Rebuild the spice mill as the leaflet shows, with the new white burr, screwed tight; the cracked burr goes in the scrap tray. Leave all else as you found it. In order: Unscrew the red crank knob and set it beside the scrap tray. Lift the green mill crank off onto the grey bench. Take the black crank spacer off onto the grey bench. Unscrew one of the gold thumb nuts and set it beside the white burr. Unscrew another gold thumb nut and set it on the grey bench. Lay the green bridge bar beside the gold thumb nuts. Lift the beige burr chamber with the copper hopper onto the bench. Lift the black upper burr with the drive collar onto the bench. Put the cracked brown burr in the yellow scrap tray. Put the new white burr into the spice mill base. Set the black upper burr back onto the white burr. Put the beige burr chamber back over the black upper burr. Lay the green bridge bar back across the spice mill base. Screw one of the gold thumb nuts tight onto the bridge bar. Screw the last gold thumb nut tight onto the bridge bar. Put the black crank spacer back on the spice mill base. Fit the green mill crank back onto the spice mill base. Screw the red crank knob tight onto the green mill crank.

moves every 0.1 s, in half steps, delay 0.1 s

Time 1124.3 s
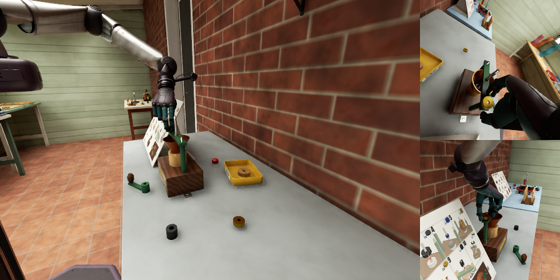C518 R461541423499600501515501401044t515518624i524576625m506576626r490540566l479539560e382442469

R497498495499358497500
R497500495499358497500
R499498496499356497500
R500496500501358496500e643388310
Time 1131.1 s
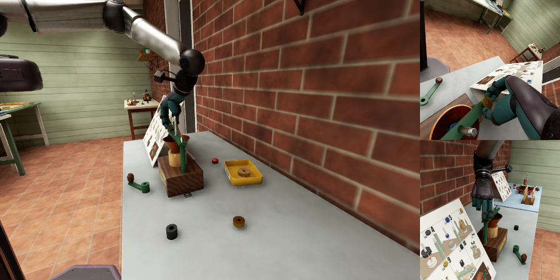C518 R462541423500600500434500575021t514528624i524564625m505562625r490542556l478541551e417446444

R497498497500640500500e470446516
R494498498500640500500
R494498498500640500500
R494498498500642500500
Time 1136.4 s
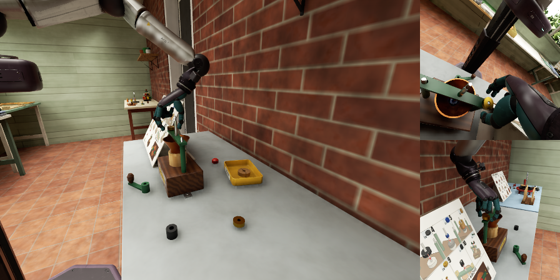C518 R462541423500600501404501472043t515518624i524576625m506576625r490540566l479539560e417436441

R498496499498366499500
R498498499498366499500
R498498499498366499500
R498498499498386499500t500511500i500489500m501488500
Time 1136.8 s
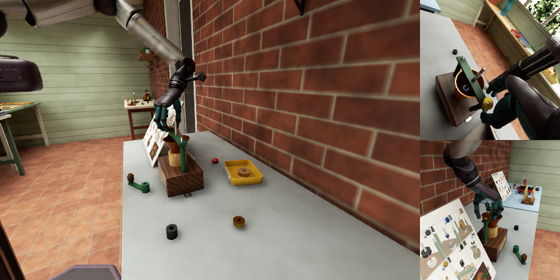C518 R462541423500600501450501413043t515518624i524576625m506576625r490540566l479539560e406431451

R497498501498424499500i500488500
R498498499498460499500t500511500i500488500m500488500
Rt500501500i500495500m500499500
Rt500504499i499500499m500499499r500500499l500500499
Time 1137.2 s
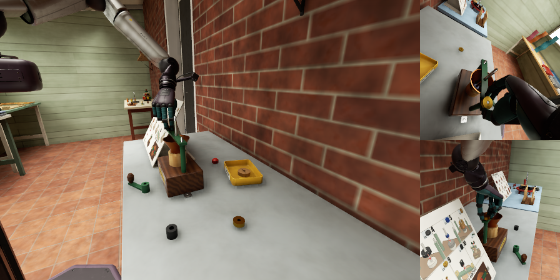C518 R461541423500600500499500400025t515526624i524565626m507565626r490540566l479539560e396426456

Rt501512496i499496498m500496497r500500497l500500498
Rt502519494i498493497m499492496l501500497
Rt502517495m499493497r500500497
R499498496500506500500t501515496i499492498r500500497l501501497
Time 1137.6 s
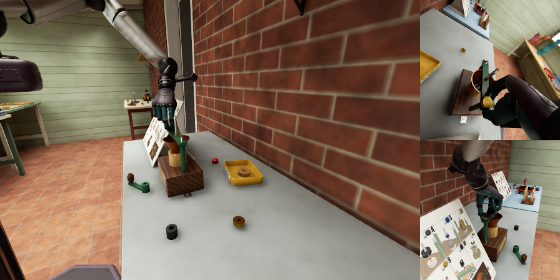C518 R461541423500600500501500400022t515528624i524565625m506564624r490540564l479539558e396426456

R499498496500532500500t502515496i499491498m500493498
R499498496500556500500t502517495i499490498m500492498r500500497l500500498
R499498497500554500500t503518495r500500497l500500498
Ri499492498m500492497l500500498
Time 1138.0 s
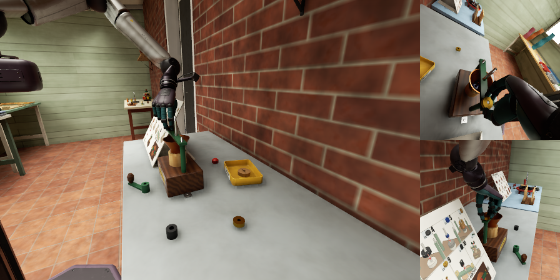C518 R461541423501600500488500401022t513527624i524564625m506564625r490540561l479540555e398428456

Rt507519495r500501497l500501498
hold
hold
R497498497t506514496i498495498m499493497l500500499
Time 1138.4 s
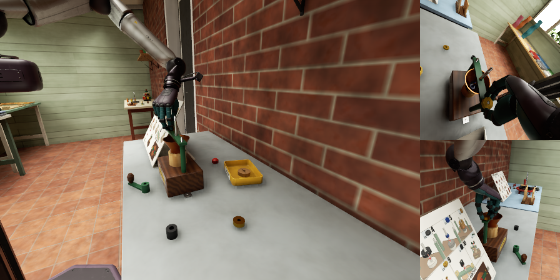C518 R462541423501600500474500403022t511527624i524563625m507564625r491541557l479540552e400429455

R497496497t502505499i499498499m500498499l501500500
Rt500499500i500501500m500501500r500500501l500500501
Rt500497500i500503500m500503500l500500501
Rt500496500i500505500m500505500
Rt502491500i500513500m500510500r500499503l500500502
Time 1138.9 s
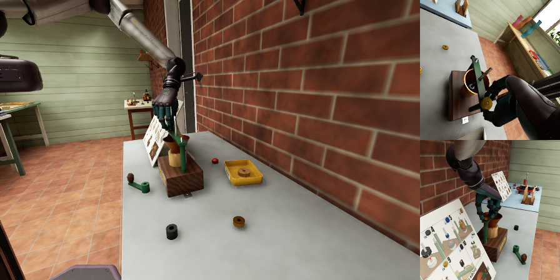C518 R461540423500600500474500404027t511524624i524565625m507566625r491541558l479540553e400429455

Rt503492500i500510500r500498503l500500503
Rt503496500r499499506l500499503
Rl500500503
hold
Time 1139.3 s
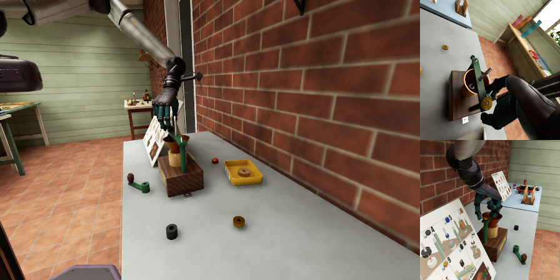C518 R461540423500600500474500404044t514517624i524576625m507575625r490539563l478540556e400429455

R500500500t501501500r500500502l500500502
Rr500501502
hold
Rl501500501
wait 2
R499474497l500499501
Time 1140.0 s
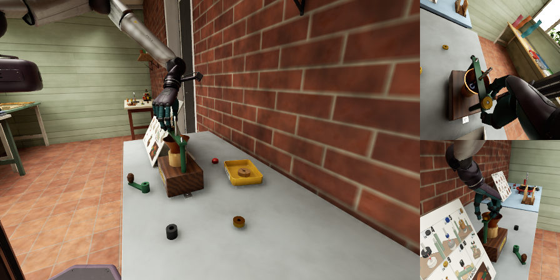C518 R461540423500600500474500404043t515518624i524576625m507575625r490540566l479540559e400429455

R501446496
R518420491502492501500
R539410481502482501500m500501500
R569416467500470500500
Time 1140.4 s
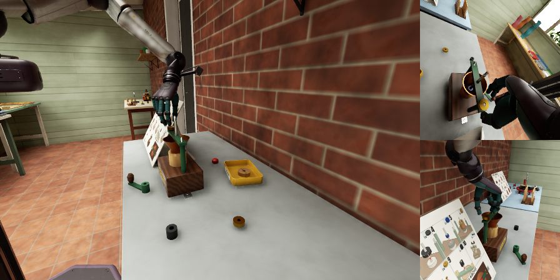C518 R462534423500600500475500403043t515518624i524576625m507575625r490541566l478539560e399425454

R592430453500458500500
R604456436500450500500
R604484423500444500500t500499500
R591520411498442499500
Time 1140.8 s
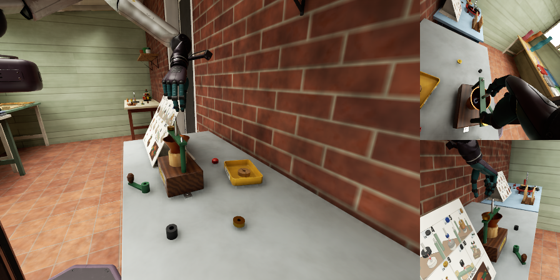C518 R476522417500600501495501400043t515518624i524576625m507576625r490541566l478539560e401419448

R574550404499442497500
R560572401501446498500
R552582401501448498500i500501500
R548584400501448498500
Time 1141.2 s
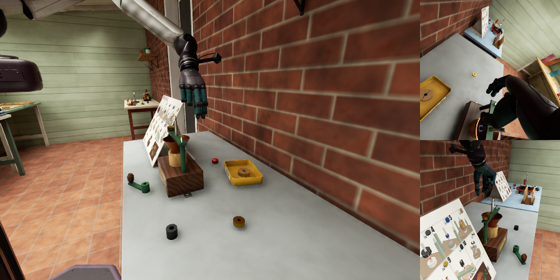C518 R490527402499600500528500404044t515517624i524576625m507576625r490541566l478539560e410422441

R544586400501448498500
R544588400501450498500
R543588402501450498500m500501500
R546590401501450498500
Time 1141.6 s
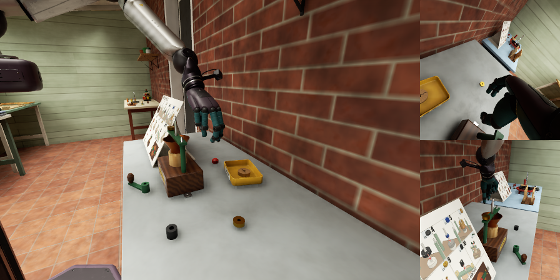C518 R498541385499600500555500416045t515517624i524577625m507576625r490541566l478539560e421428431

R544590399501450498500
R546590399501450498500
R544588399501450498500
R545590403501450498500
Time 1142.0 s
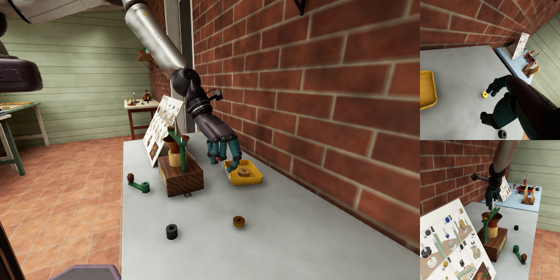C518 R506556369499600500576500435045t515517624i524577625m507577625r490541566l478539560e432437412

R541590410501454498500
R530584432501466496500
R518574455501480496500
R508550482
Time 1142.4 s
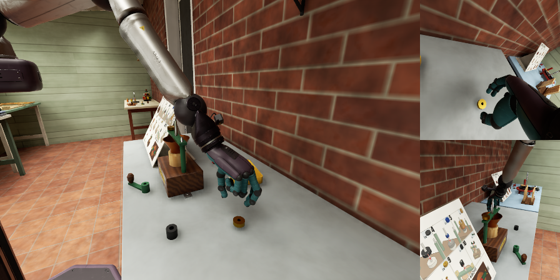C518 R513571354499600499591501458045t515517624i524577625m507577625r490541566l478539560e438449385

R502526494501496498500
R498508499
hold
hold
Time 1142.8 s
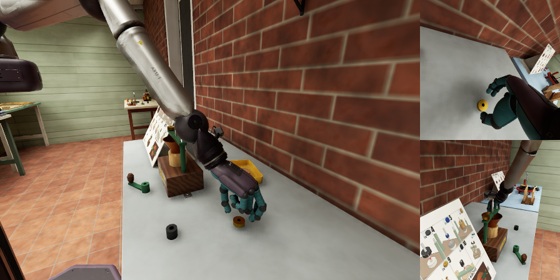C518 R515577351500600499592500462045t515517624i524577625m507577625r490541566l478539560e438456379

hold
hold
R497498501
R497498503
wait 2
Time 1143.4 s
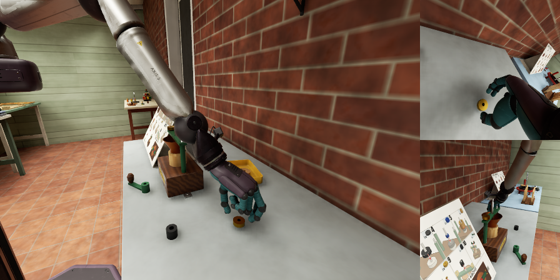C518 R514578351500600500592500462045t515517624i524577625m507577625r490541566l478539560e438456379

hold
R496510501
R496522499
R496532499
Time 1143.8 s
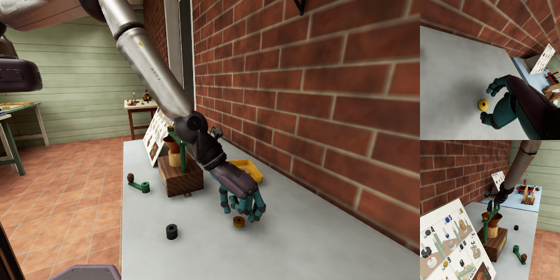C518 R514579352500600500592500462045t515517624i524577625m507577625r490541566l478539560e438456380

R498528499t500505500i500495500m500494500
R496520499t500511500i500489500m500488500
R496512499t500511500i500489500m500488500
R498504499t500510500i500489500m500488500
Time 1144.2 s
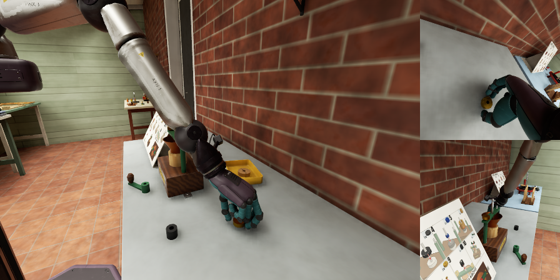C518 R514583351500600500592500462031t515524624i524570625m507569625r490541566l478539560e438461380

Ri500491500m500495500
Rt501500500i499500500m499499500
Rt501505498i499500499m499499498r500500498l501501499
Rt502510497i499498498m499497497r500500497l501500497
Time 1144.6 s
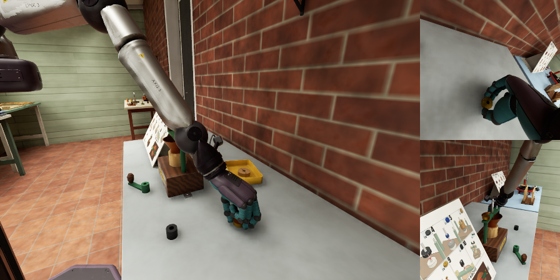C518 R514584351500600500592499462024t515526625i524565626m506565626r490541566l478539560e438462380

Rt501511497i499496499m500496498
R497492501i499495499m500495499r500500497l501500497
R497478501r500500497l501500497
R498464499i499494498
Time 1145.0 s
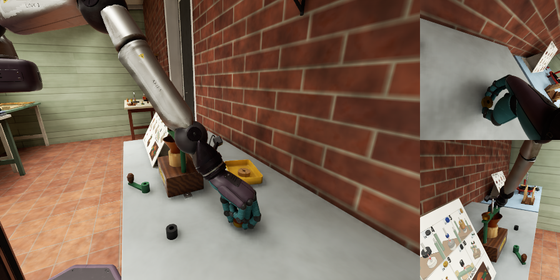C518 R514584351500600500592500462023t515528624i524566625m506565625r490540563l479539556e438462380

R498454499m500495498r500500497l500500498
R498456499
Rr500501497l500500498
hold
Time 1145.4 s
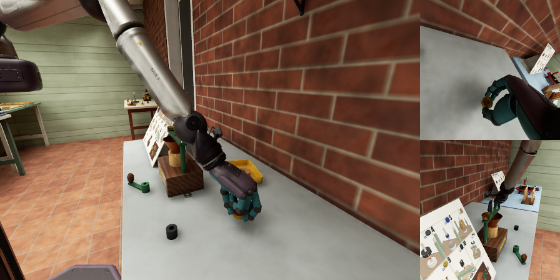C518 R514577351501600500592499462022t515528624i524565625m506564625r490540560l479539554e438456380

hold
Rt500510498r500501498l500501499
hold
hold
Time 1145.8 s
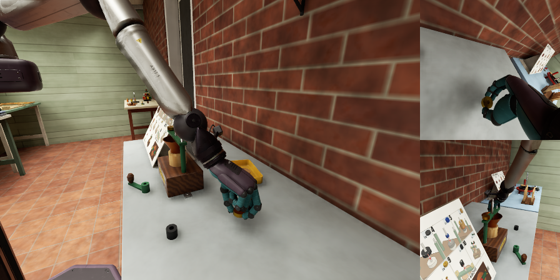C518 R514577351500600500592500462022t515527624i523565625m506564625r490541557l479540552e438455380

hold
Rt500510498i500495499r499501499l500501499
hold
hold
hold
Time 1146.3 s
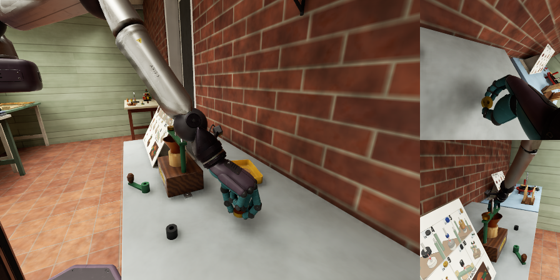C518 R514576351500600500592500462022t515527624i524565625m506564625r490542556l478541551e438455380

hold
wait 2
R491488508500470500500e491482443
R483478516500438500500e487470429
R474466521500402500500e502488513
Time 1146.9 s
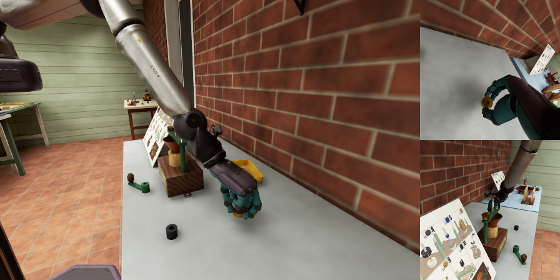C518 R514576352500600499593500464022t515527624i524565625m506564625r490542556l478541551e438454378

R467460532500378500500e507504557
R453458542500362506500e508512542
R450458539500364508500e501514498
R457458531501368504500
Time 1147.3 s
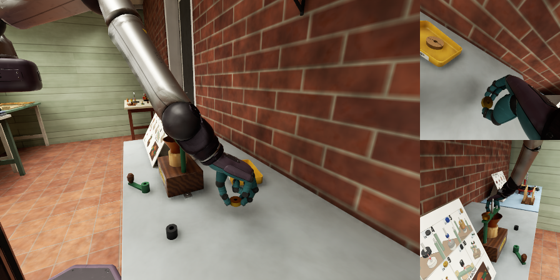C518 R511571356502600499597498524022t514527624i524565625m506564625r490542556l478541551e438453381

R460458527500368500500
R461458530500368500500
R463456532501366498500
R465456531502366501500
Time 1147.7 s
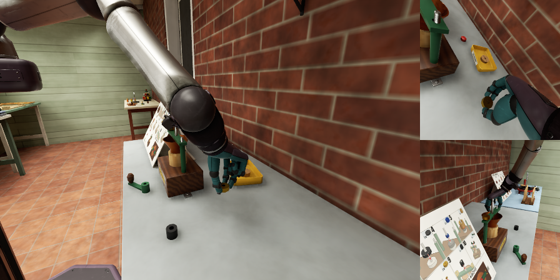C518 R505564361502600499554500584022t514527624i524565625m506564625r490542556l478541551e438456377

R466456529502368501500
R466456529502368501500
R465456531503368499500
R466456534503366499500
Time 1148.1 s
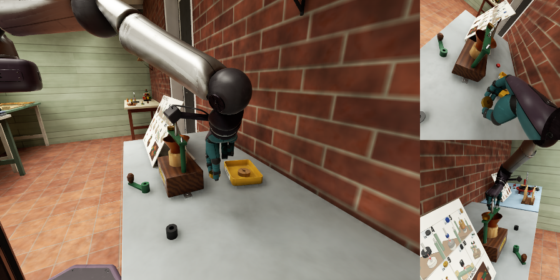C518 R499557366501600500481500598022t514527624i524565625m506564625r490542556l478541551e437466374

R466458534503366499500
R466458535503366499500
R466458535502368501500
R465454537502368501500
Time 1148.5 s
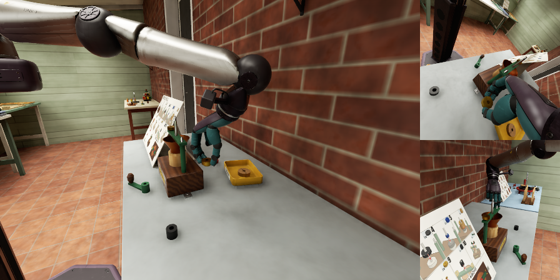C518 R494550370501600501418500558022t514527624i524565625m506564625r490542556l478541551e437475377

R465454537502368501500
R463454537502366501500
R463456537501366503500
R461460536501364503500e431442694
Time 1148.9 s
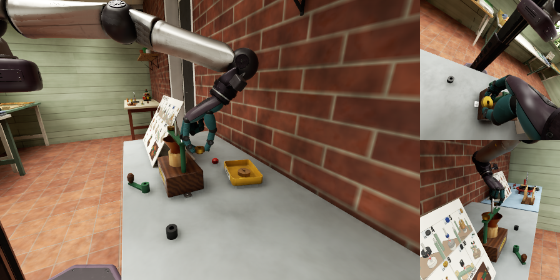C518 R489544376500600502401500487022t514527624i524565625m506564625r490542556l478541551e437462406

R463462537501366503500e410458688
R461466538499366502500e385476686
R460466540500366500500e377472665
R460468542500366500500e372464640
